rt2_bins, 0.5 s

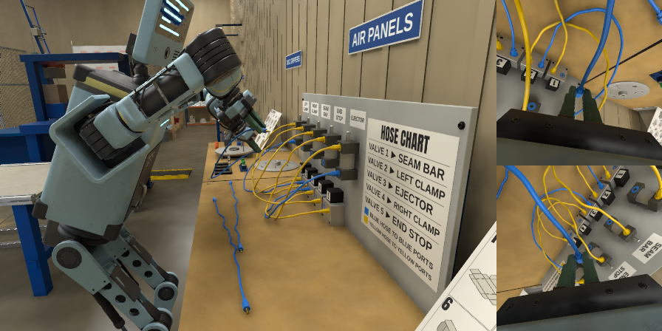R 478 -34 325, 65 1 -76, 52 73 45, 14. L 501 263 189, 59 24 -77, -37 93 0, 14. Base. Camera 331 -1044 466, 10 96 -26, 99 -11 -3

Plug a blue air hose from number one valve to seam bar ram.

0 170 150 91 156 99 187 254 163 133 75 128 128 82 254 128 128 128
